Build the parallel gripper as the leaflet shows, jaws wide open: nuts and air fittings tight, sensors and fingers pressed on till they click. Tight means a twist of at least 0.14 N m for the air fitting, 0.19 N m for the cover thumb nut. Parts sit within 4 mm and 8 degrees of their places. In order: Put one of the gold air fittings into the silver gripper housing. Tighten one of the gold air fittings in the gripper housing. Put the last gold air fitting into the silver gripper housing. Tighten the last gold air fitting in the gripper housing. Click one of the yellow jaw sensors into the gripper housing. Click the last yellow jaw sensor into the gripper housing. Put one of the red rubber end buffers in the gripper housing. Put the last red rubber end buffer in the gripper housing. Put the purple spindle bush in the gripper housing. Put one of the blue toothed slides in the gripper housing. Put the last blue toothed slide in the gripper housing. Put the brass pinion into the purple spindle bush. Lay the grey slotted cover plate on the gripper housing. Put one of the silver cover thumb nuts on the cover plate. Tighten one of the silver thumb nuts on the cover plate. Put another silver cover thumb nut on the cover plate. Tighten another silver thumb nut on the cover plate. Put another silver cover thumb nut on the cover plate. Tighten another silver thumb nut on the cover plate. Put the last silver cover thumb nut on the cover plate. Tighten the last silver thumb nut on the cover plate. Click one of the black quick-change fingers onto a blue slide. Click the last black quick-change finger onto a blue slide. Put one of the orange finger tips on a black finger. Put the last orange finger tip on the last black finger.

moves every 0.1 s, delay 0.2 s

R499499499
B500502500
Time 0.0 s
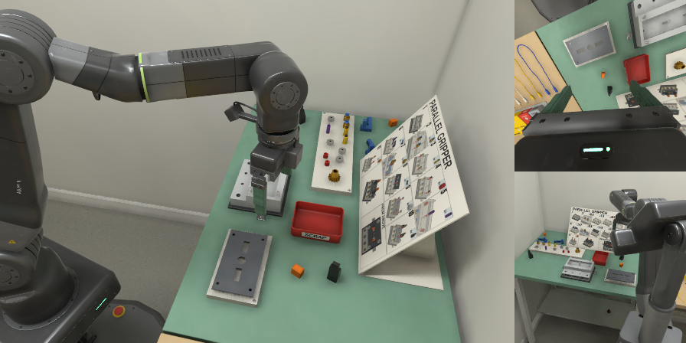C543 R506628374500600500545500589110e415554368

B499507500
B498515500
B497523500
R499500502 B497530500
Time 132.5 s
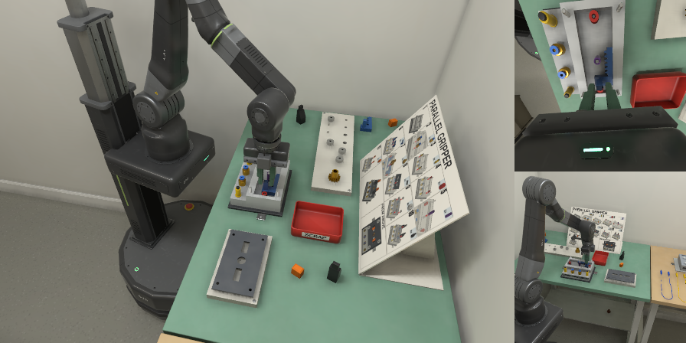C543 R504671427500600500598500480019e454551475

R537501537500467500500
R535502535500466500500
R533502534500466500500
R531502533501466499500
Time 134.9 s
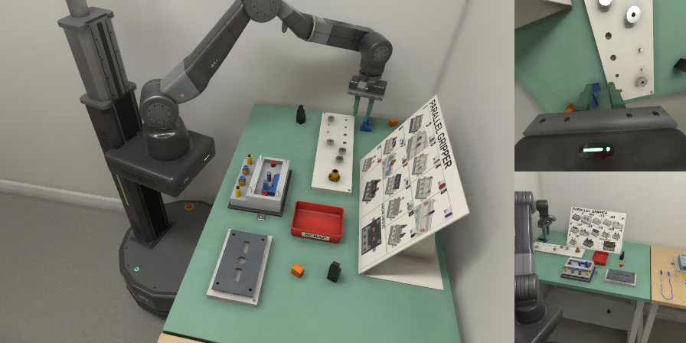C543 R587674509500600500406500535030e501581509

R501505503
hold
hold
R499499499
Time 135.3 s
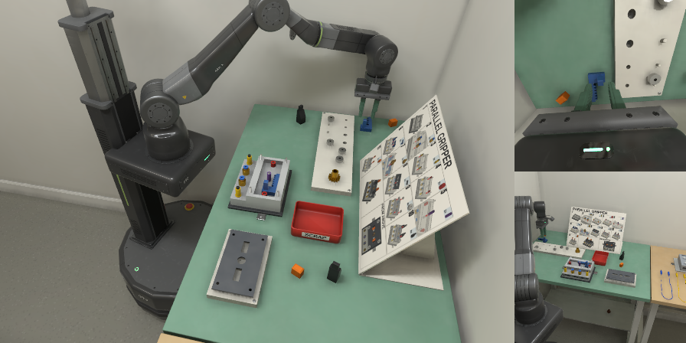C543 R592679514500600500402500521030e505587512

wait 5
R498499499
hold
hold
hold
R499508499
R498517498
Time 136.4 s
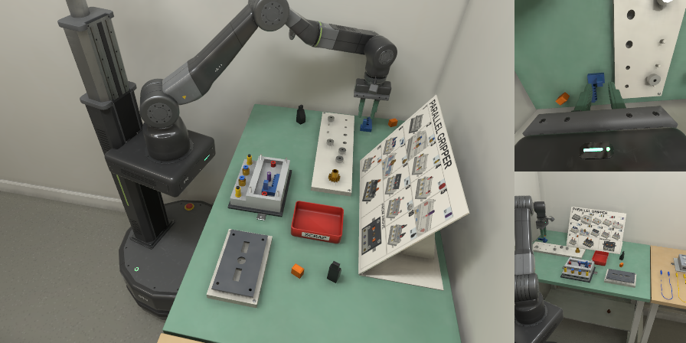C543 R592679514500600500402500521030e505587512

R498519498
R498514499
R498507500
R498501500
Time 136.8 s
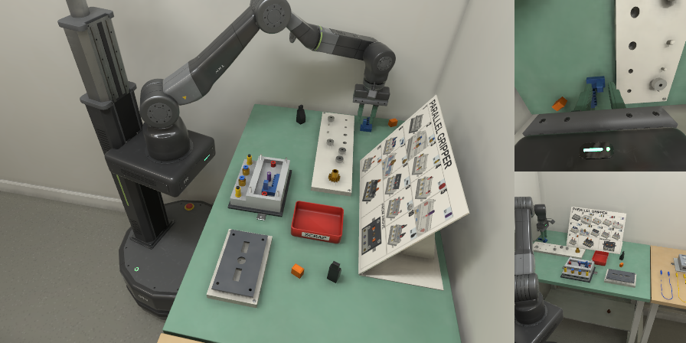C543 R592685513500600500402500521030e506589512

hold
R499499499500500500470
hold
R499499500
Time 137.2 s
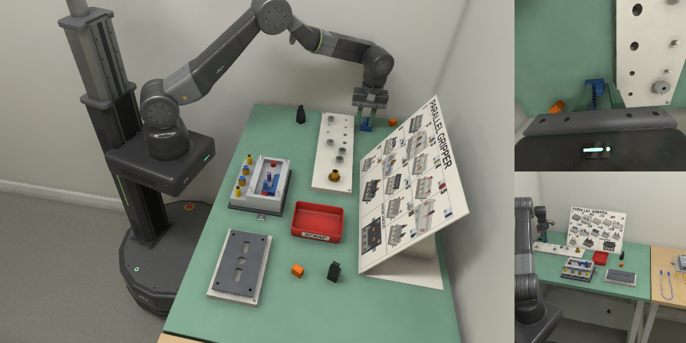C543 R591687513500600500402500521030e507589512

hold
hold
hold
hold
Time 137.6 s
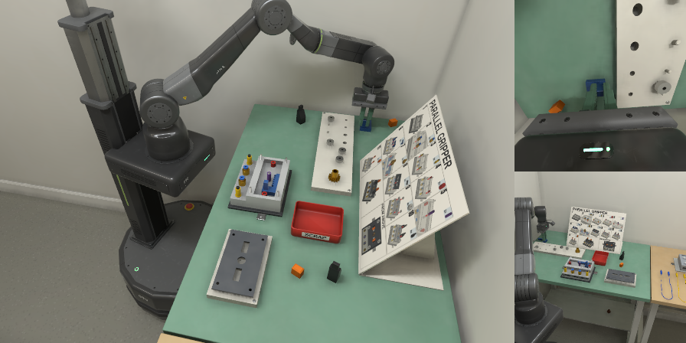C543 R591687513500600500402500521011e507590512

hold
R499492499
R498484499500501500500
R490475493500510500500
R480471486500521500500
R471474479500528500500
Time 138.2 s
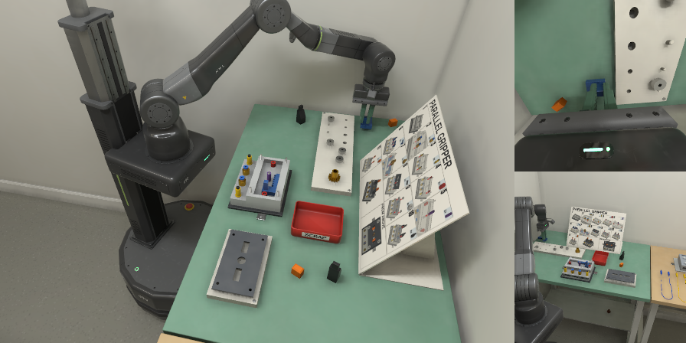C543 R591683513500600500403500524011e506588512

R465482475500532500500
R463488473500534500500
R464491474500535500500
R467492476500534500500
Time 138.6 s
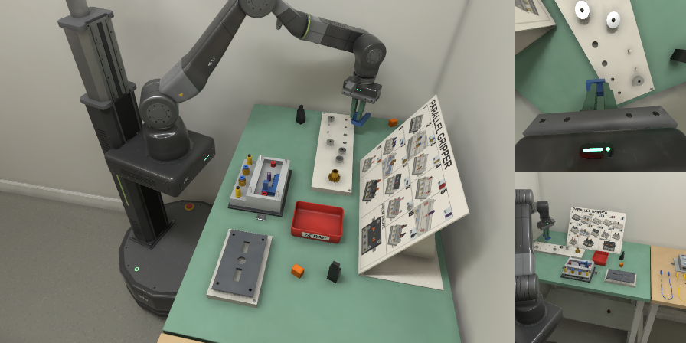C543 R578674504500600500422500563011e496576507

R470493477500534500500
R470494477500534500500
R470496477500534500500
R471496477500534501500
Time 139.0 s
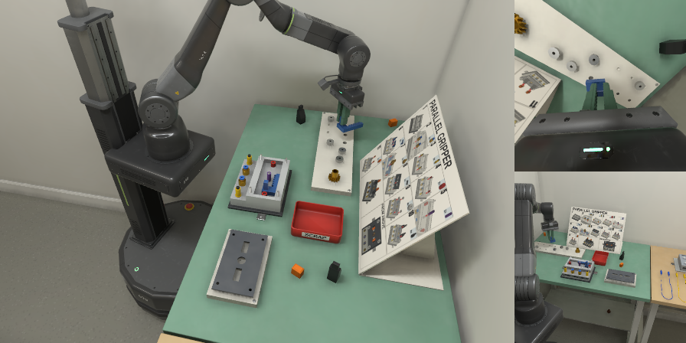C543 R565671493501600500464500593011e486566502

R472496478500534500500
R472496478500534500500
R471496477500534500500
R471495478500534500500
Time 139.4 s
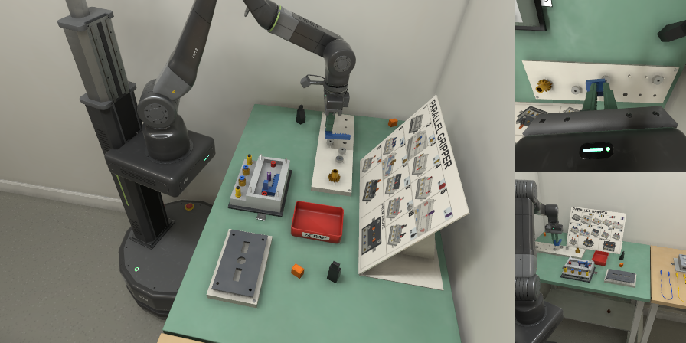C543 R552670483500600500515500599011e477560497

R470494478500535500500
R470493479500535500500
R469493478500534500500
R468494477500534501500
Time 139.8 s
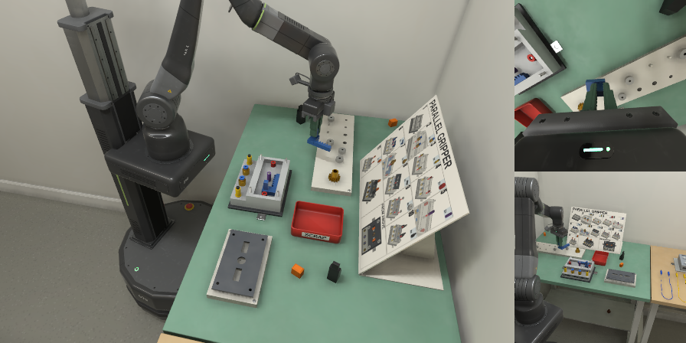C543 R540668474500600500562500578011e468555493

R467495477500534501500
R466496476500534500500
R465496474500534500500
R464498472500533500500
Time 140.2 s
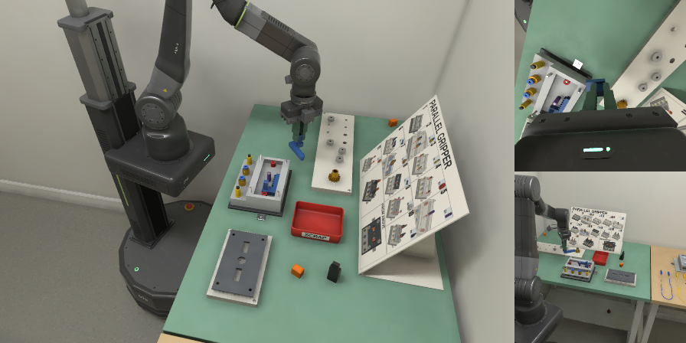C543 R526666464500600500593500537011e459551490

R464501472499531500500
R472508478499525501500
R482514486499516501500
R492512494500508500500
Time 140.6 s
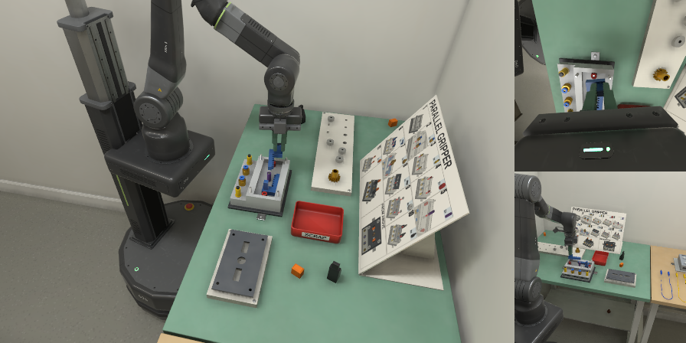C543 R512666452501600500599499489011e449548487

R497506499
R500502500
R500502500
hold
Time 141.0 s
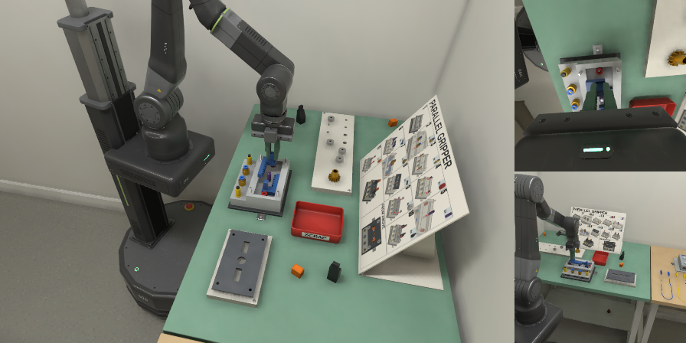C543 R508670449500600500598500479011e450549485

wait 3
R499500501
R500500501
R500500501
hold
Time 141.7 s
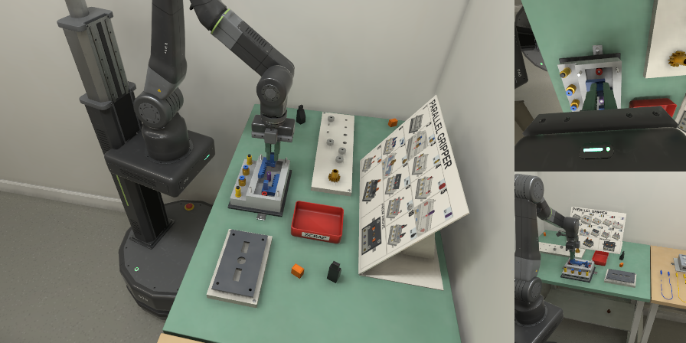C543 R508671449500600500598500479011e451549485

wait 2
R500502501
R500504502
R499505502
R499505501
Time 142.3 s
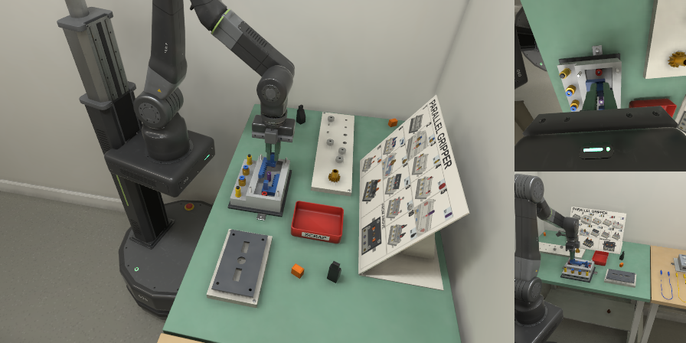C543 R509671450500600500598500479011e451549485

R500505500
R499505500
R499499500
hold
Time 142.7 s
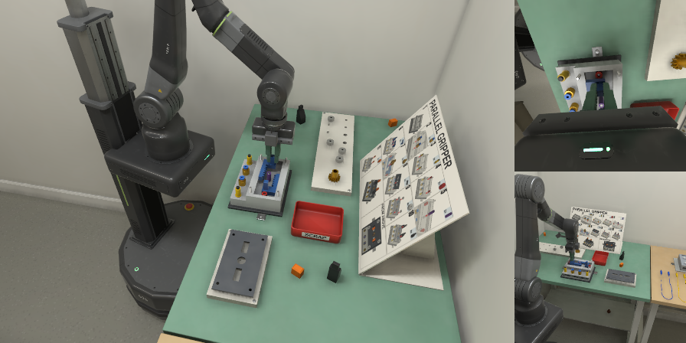C543 R509674450500600500598500479011e453550484

R500500500
hold
hold
hold
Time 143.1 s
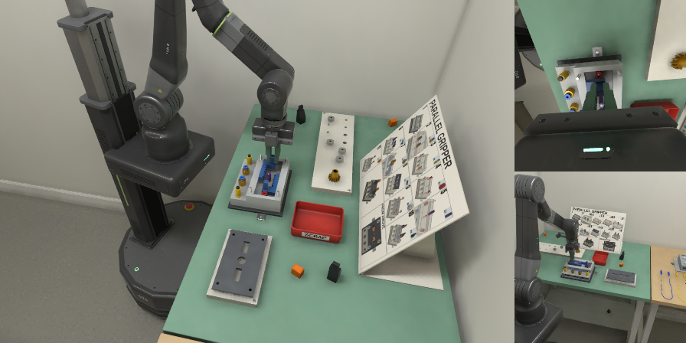C543 R509674450500600500598500479011e453550484

hold
R498499500
R497499501
R497500500
R499500499
R500500499500500501500
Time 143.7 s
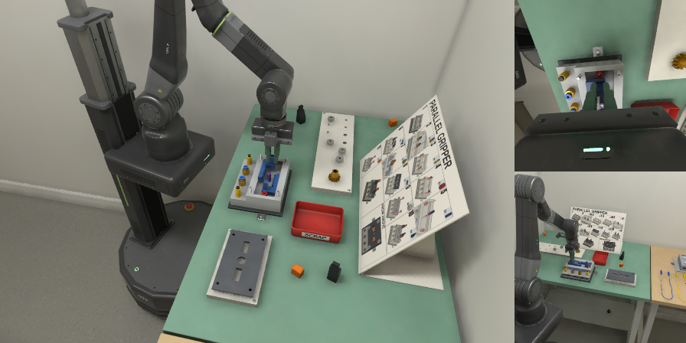C543 R508674450501600500598500479011e453550484

R501500500
R500500501
hold
R498500501
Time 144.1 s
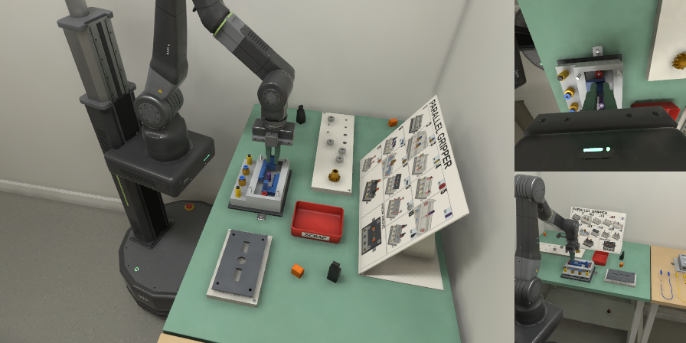C543 R509674450500600500598500479011e453550484

hold
R499502500
R499504500
R499505500
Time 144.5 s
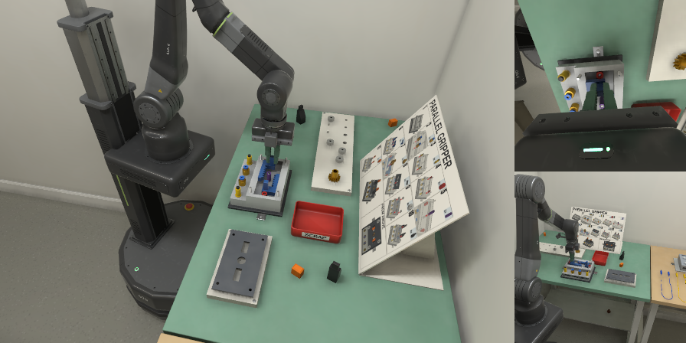C543 R508675450500600500598500479011e453550484

R499505500
R499505500
R499505500
R499504500
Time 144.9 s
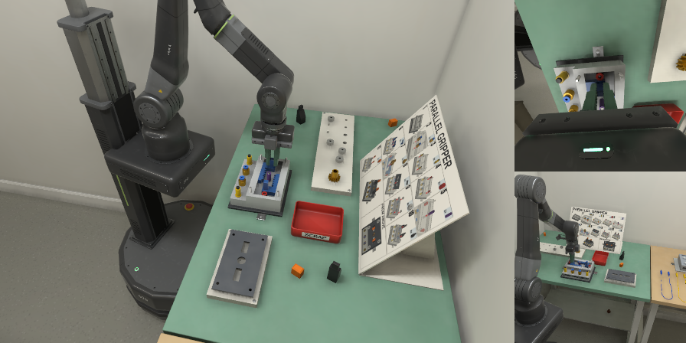C543 R508677450500600500598500479011e455550484

hold
R500500500
hold
hold
R499500500
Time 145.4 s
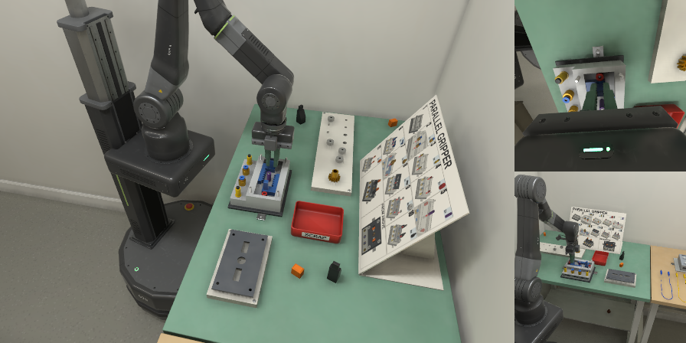C543 R508677450500600500598500479011e455551483

hold
hold
R499500501
R499500501500500500514
R499500501500500500508
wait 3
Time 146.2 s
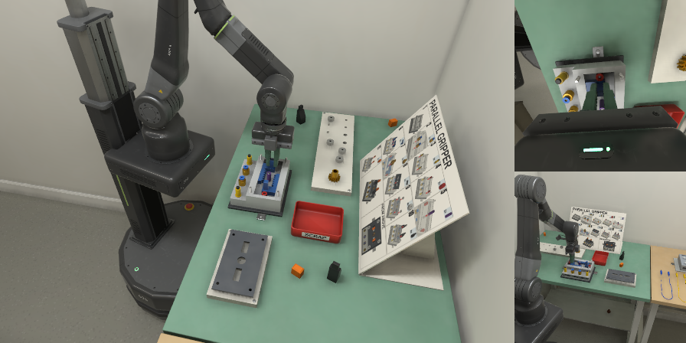C543 R508677450500600500598500479011e455550483

hold
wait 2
R499484501
R502471500
R519476498500498499500
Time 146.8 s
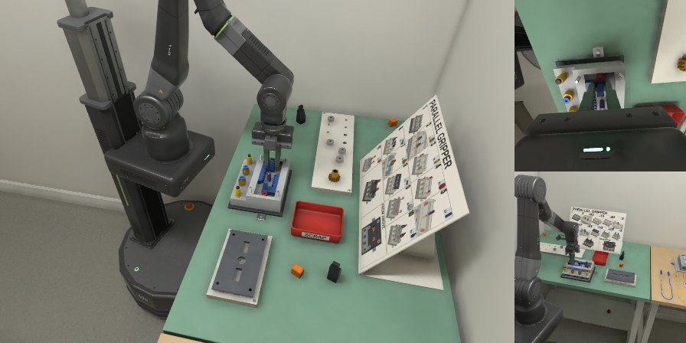C543 R508677450500600500598501479019e455551483

R538490496500497500500
R550500495500497501500
R554504495500496500518
R554506496500496499500
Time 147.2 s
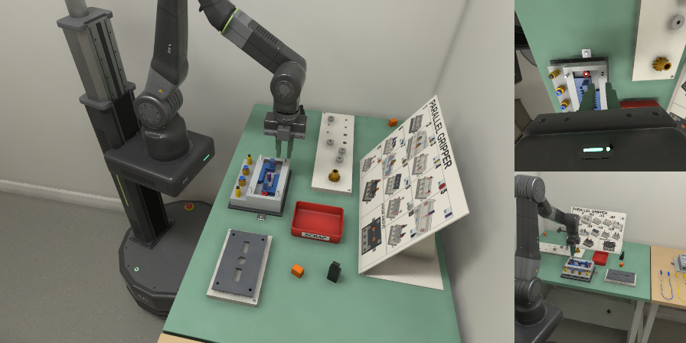C543 R519669449500600500598500482019e455550484

R551506496500496499500
R548508496500496500500
R543510496500496499500
R531512497
